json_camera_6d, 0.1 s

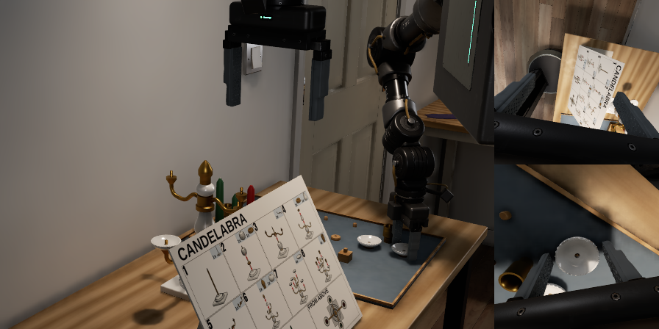R 363 195 1659, -3 95 31, 24 31 -92, 71. L 33 -77 891, -3 95 30, -83 -19 52, 110. Camera 1507, 3 -95 -31
{"right": {"position": [0.363, 0.195, 1.659], "rotation": [0.970, -0.048, 0.238, 0.241, 0.305, -0.921], "gripper": 0.071}, "left": {"position": [0.033, -0.077, 0.891], "rotation": [-0.554, 0.238, -0.798, -0.832, -0.189, 0.521], "gripper": 0.110}}

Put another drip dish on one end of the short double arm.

{"right": {"position": [0.363, 0.195, 1.659], "rotation": [0.970, -0.047, 0.238, 0.241, 0.305, -0.921], "gripper": 0.043}, "left": {"position": [0.033, -0.077, 0.891], "rotation": [-0.554, 0.238, -0.798, -0.832, -0.189, 0.521], "gripper": 0.110}}
